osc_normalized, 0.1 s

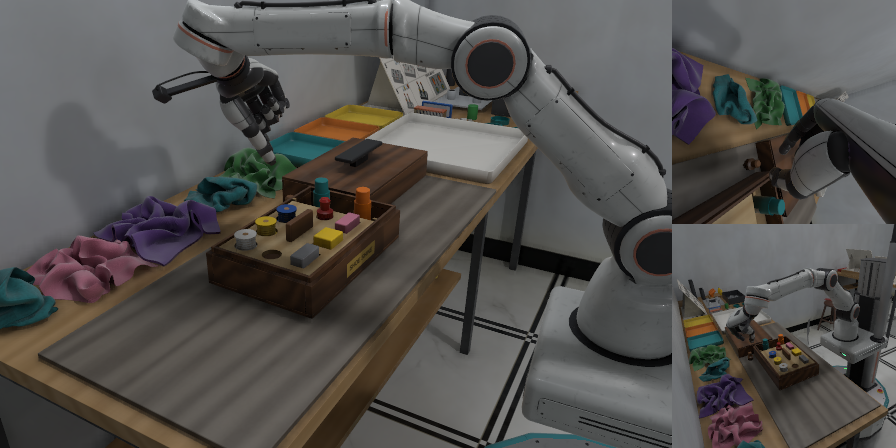R 728 -14 163, -32 -27 -91, 57 -82 4, 13, tips 21 42 176, 22 92 178, 9 61 105, -14 57 94, -30 55 84. Camera 150 904 536, 38 -81 -44, -90 -43 1

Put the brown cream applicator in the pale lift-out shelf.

[0.029, -0.017, -0.025, -0.014, 0.021, -0.037, 0.81, 0.000, 0.000, 0.000, 0.000, 0.000, 0.000, 0.000, 0.000, 0.000, 0.000, 0.000, 0.000, 0.000, 0.000, 0.000]
